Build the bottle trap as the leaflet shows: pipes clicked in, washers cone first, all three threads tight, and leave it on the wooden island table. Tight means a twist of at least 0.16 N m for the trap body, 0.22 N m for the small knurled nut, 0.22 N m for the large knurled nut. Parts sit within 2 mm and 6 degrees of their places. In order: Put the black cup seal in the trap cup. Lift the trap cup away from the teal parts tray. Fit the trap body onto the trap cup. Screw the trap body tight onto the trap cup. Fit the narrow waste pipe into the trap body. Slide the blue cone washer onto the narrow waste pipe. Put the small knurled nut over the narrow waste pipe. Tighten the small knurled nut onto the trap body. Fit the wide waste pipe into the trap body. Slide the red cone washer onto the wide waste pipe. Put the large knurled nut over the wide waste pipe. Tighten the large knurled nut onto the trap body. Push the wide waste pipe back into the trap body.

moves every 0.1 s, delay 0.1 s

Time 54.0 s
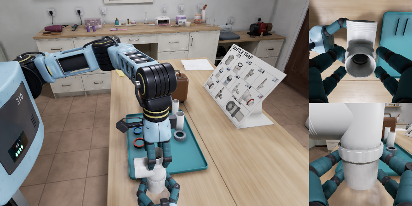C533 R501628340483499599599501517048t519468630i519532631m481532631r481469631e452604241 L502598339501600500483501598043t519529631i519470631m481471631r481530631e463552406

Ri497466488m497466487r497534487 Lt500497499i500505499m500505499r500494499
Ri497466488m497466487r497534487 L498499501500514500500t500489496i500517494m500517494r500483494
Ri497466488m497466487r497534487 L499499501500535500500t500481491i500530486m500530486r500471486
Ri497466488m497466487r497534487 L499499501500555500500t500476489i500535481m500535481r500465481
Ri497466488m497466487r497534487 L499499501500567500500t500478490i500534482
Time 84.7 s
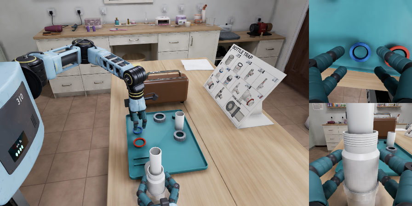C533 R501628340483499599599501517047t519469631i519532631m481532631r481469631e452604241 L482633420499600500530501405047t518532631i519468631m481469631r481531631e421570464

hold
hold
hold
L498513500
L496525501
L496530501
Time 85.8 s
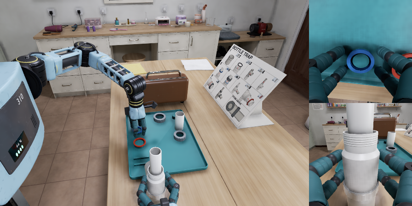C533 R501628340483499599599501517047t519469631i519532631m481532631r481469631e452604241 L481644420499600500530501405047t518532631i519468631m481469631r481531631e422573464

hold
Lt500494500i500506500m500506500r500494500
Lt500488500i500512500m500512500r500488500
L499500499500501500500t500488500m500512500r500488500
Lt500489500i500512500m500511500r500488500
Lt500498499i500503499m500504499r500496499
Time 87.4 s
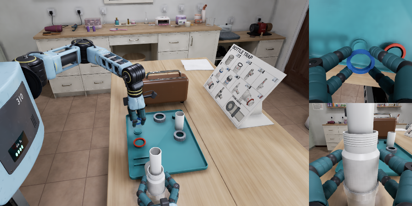C533 R501628340483499599599501517047t519469631i519532631m481532631r481469631e452604241 L481629419499600500535500406025t519521631i519480630m481480630r481521631e421569465

L510459456500476501500
L513465447500475501500
L515469441500474500500
L515471440500474500500
L514472439500474500500e544484461
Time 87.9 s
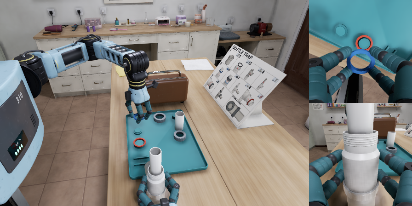C533 R501628340483499599599501517047t519469631i519532631m481532631r481469631e452603241 L485612402499600500563501423025t519521631i519480630m481480630r481521631e435564457

L513472439499474500500e540482458
L513472439499474499500
L513472439499474499500
L513472439500475499500
L513473439500475499500
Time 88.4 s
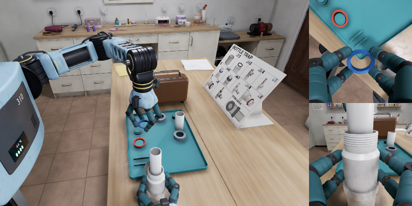C533 R501628340483499599599501517047t519469631i519532631m481532631r481469631e452604241 L492600374499600500589501454025t519521631i519480630m481480630r481521631e454555435

L513473439500475499500
L513473440499474499500
L513474441499475499500
L512481448499479499500
L510489458499484499500
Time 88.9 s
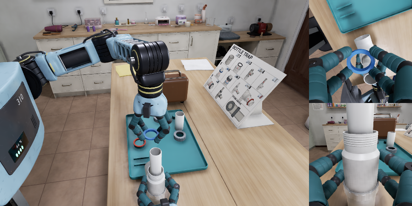C533 R501628340483499599599501517047t519469631i519532631m481532631r481469631e452604241 L498589349499600500599501488025t519521631i519480630m481480630r481521631e462548411

L506496473499490499500m500507498r500492497
hold
hold
hold
hold
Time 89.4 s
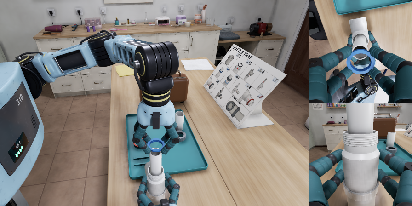C533 R501628340483499599599501517047t519469631i519532631m481532631r481469631e452604241 L501587339499600499600501499025t519521631i519480630m481480630r481520630e462547404

hold
hold
hold
L499499503
hold
hold
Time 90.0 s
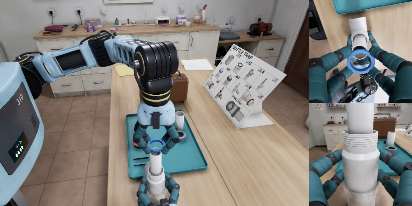C533 R501628340483499599599501517047t519469631i519532631m481532631r481469631e452604241 L501587340500600499600500499025t519521631i519480630m481480630r481520630e462547404

hold
L498499501
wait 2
L497510502
L496520502
L496530502
L497535502
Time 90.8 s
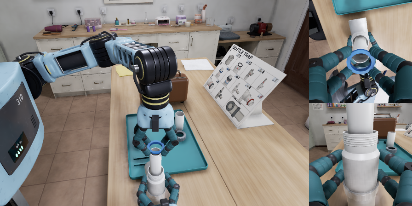C533 R501628340483499599599501517047t519469631i519532631m481532631r481469631e452604241 L500591340500600499600500499025t519521631i519480630m481480630r481520630e462549405

L498537502
L498537502
L499535501
L499533501t499495499i501506499m501506499r501493498
L498527501
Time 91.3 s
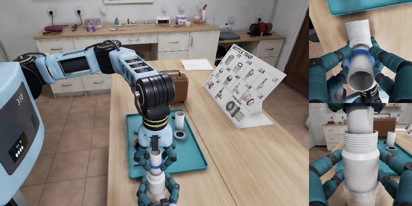C533 R501628340483499599599501517047t519469631i519532631m481532631r481469631e452604241 L500606340499600499600500499025t519521631i519480630m481480630r481520630e464555407

L498520501
L498512501i501506498m501508498r501493498
hold
hold
hold
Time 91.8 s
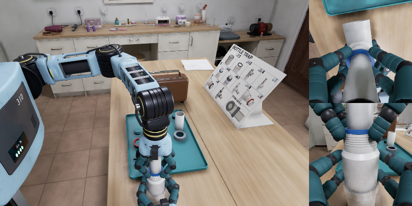C533 R501628340483499599599501517047t519469631i519532631m481532631r481469631e452604241 L500612340500600499600500499024t518520631i519480630m481480631r481520630e464559408

Lt500497499i501504499m501505499r501495499
Lt500499500i500501500m500502500r500498500
L498501501500501500500t500501500i500499500m500499500r500501500
L498498501t500503500i500497500m500497500r500503500
L498485501t500505500i500495500m500495500r500505500
L498468501500499500500t500515500i500485500m500485500r500515500
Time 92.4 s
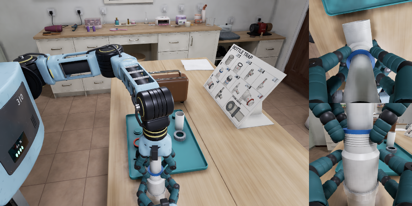C533 R501628340483499599599500517047t519469631i519532631m481532631r481469631e452604241 L500612340500600499600500498028t519522631i519478630m481478631r481523630e464559408

L499449501t500515500i500487500m500487500r500516500
R498500501 L498438501t500509500i500491500m500491500r500510500
Rt500524492i500467487m500467487r500534486 L500432504500499500500r500503500
Rt500523493i500468488m500469488r500533488 L502437510501498500500
Rt500522494i500469489m500470489r500532489 L508464525501497500500
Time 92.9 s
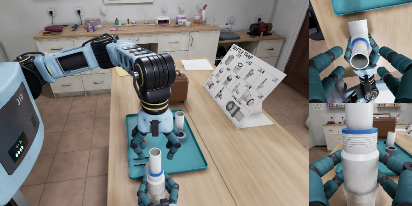C533 R501628340483499599599501517039t519472630i519527630m481527630r481472630e452604241 L500591341500600499600500500054t519536631i519466630m481466631r481536631e463550407

Rt500521494i500470489r500530489 L514496540500496500500
Rt500520494i500471490m500471490r500529490 L518521552500495500500
Rt500518494i500472490m500472490r500528490 L520534556500494500500
Rt500518495i500473491m500473491r500527491 L520540557500494500500
Rt500517495m500474491r500526491 L520541556500494500500
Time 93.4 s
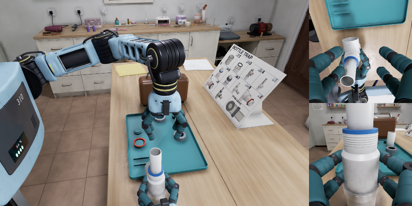C533 R501628340483499599599501517040t519472630i519528630m481528631r481473630e452604241 L508594360500600498600500507054t519536631i519466630m481465631r481535631e461552419

Ri500474491 L520542556501494500500
Ri500474492r500525492 L520542556501495500500
L521542556501495500500
L521541556500494500500
L521541556500494500500
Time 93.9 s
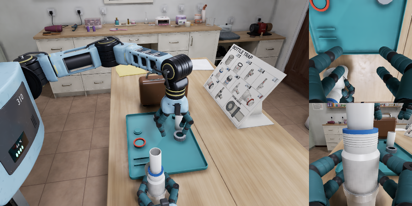C533 R501628340483499599599501517040t519472630i519528630m481528631r481473630e452604241 L516609380499600499599501514054t519535631i519466630m481465631r481535631e459558429

L521540556500494499500
L521540555501494499500
L520540554501494499500
L518536548501495499500
L514529540501496499500
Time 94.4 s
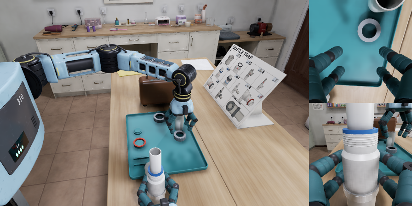C533 R501628340483499599599501517040t519472630i519528630m481528631r481473630e452604241 L526628404499600498597501523054t519535631i519466630m481465631r481535631e456568434

L509518526
hold
hold
L499500501
hold
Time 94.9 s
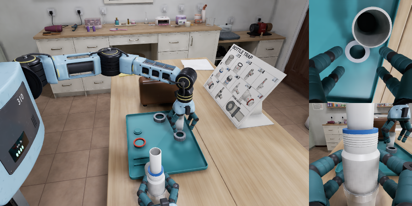C533 R501628340483499599599501517040t519472630i519528630m481528631r481473630e452604241 L529632410500600499597501525054t519535631i519466630m481465631r481535631e456570434

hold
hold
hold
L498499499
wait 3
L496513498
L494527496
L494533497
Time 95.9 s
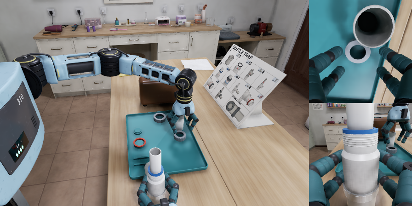C533 R501628340483499599599501517040t519472630i519528630m481528631r481473630e452604241 L528636409500600499597500525054t519535631i519466630m481465631r481535631e456571434

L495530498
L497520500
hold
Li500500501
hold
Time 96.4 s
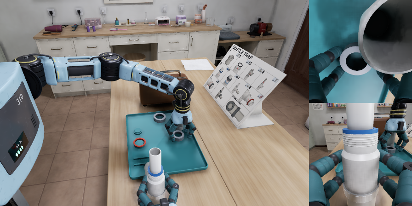C533 R501628340483499599599501517040t519472630i519528630m481528631r481473630e452604241 L527644409500600499597501525055t519535631i519465631m481465631r481535631e456575433

hold
hold
L499486500
L499474499
L499466499
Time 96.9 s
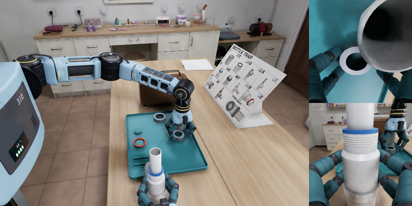C533 R501628340483499599599501517040t519472630i519528630m481528631r481473630e452604241 L527642409500600499597500525055t519535631i519465631m481465631r481535631e456575433

Rt500516496m500475492 L499466500
L498476500
L499486500
hold
hold
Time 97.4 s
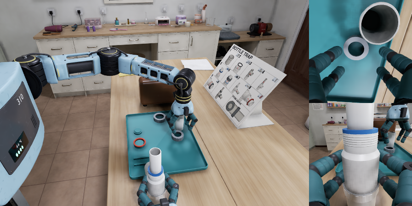C533 R501628340483499599599501517040t519472630i519528630m481528631r481473630e452604241 L527632409500600499597500525055t519535631i519465631m481465631r481535631e456570435

hold
L493514501
L489528502
L489535502
L492532502
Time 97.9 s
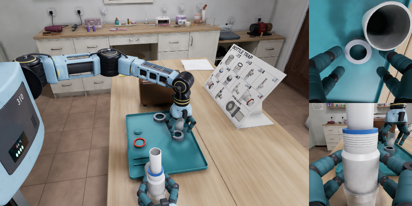C533 R501628340483499599599501517040t519472630i519528630m481528631r481473630e452604241 L525639409500600500597500525055t519535631i519465631m481465631r481535631e455573436

L495521500
hold
hold
hold
hold
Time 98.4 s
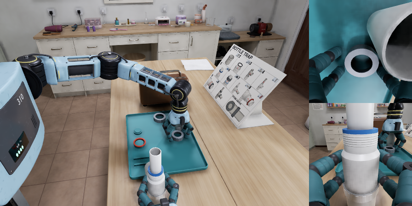C533 R501628340483499599599501517040t519472630i519528630m481528631r481473630e452604241 L524644409500600499597500525055t519535631i519465631m481465631r481535631e454575436

L500500501t500494500i500506500m500506500r500494500
Lt500488500i500512500m500512500r500488500
L500499501499501500500t500488500i500512500m500512500r500488500
Lt500489500i500511500m500511500r500488500
L499499500500501500500t500497499i500506498m500506498r500495499
L499497500t500492497i500514495m500516495r500487496
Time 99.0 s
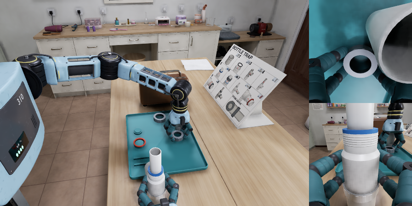C533 R501628340483499599599501517040t519472630i519528630m481528631r481473630e452604241 L525644409500600499597501524035t519525631i519474632m481474632r481526631e454575436

L498484498500497500500t500486495i500522491m500525490r500479492
L497470493500491500500t500485495r500478492e501484501
L492459481500485500500
L487454468500480500500i500520493m500522492
L483454457500478500500
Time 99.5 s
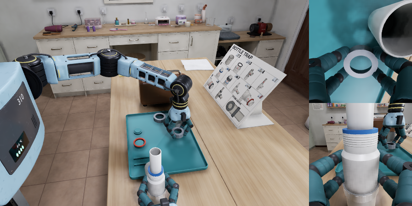C533 R501628341483499599599501517040t519472630i519528630m481528631r481473630e452604241 L524637407500600499595500532031t519524630i519477630m481476630r481524631e454571437

L481455451500476500500
L480456449500476500500
L480456449500476501500
L479457449499476501500
L479457449499476501500
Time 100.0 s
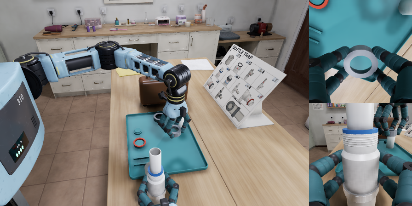C533 R501628340483499599599501517040t519472630i519528630m481528631r481473630e452604241 L518619388501600499580500560031t519524630i519477630m481476630r481524631e456563434

L479457448499476501500
L479458447500476501500
L479458447500476500500
L480458447500476500500
L480457449500476500500
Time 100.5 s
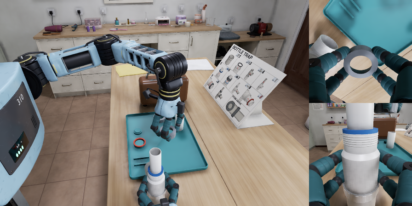C533 R501628340483499599599501517040t519472630i519528630m481528631r481473630e452604241 L510600365501600500552500585031t519524630i519477630m481476630r481524631e460553422

L480457449499476500500
L480458449499476500500
L481463450499477500500
L486484462499481500500
L490506477499486500500
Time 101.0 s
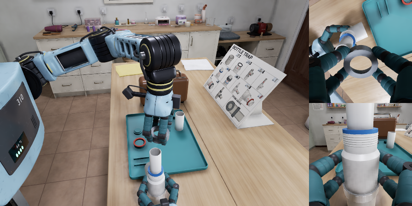C533 R501628340483499599599501517040t519472630i519528630m481528631r481473630e452604241 L503584343501600500521500598031t519524630i519477630m481476630r481524631e461544406

L495514491
L497510498500496500500
hold
hold
hold
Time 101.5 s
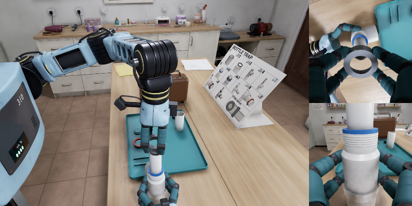C533 R501628341483499599599501517040t519472630i519528630m481528631r481473630e452604241 L501587339501600500511500599031t519524630i519477630m481476630r481524631e462546405

hold
L499500502499500500500
Rt500512498i500480495m500481495r500519495
Rt500504500i500493499m500493499r500507499
R499499501500500501500t500499500i500501500m500501500r500499500
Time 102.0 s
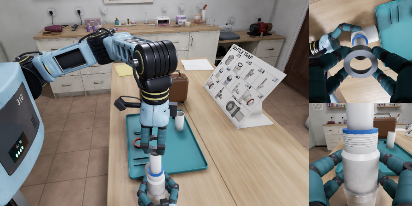C533 R501628340483499599599501517040t519472630i519528631m481528631r481473630e452604241 L501587339501600499511500599031t519524630i519477630m481476630r481524631e462546405

Rt500497500i500503500m500503500r500497500
R499499500t500495500i500505500m500505500r500495500
R499499499t500489500i500511500m500511500r500488500 Lt499487496i501519494m501523492r501478492
R499499497500500499500t500489500i500511500m500509500r500490500
Rt500493500i500507500r500493500
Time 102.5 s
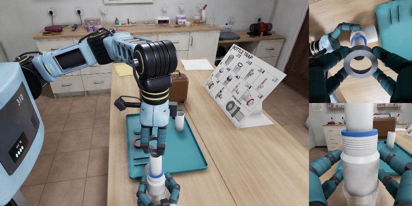C533 R501628340483499599599501517056t519464631i519536631m481536631r481464631e452604241 L501587339501600499511501599031t519524630i519477630m481476631r481524631e462546405

Rt500498500i500502500
Rm500501500
Rt500501500
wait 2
R499499499t500512500i500488500m500488500r500512500
R499499498
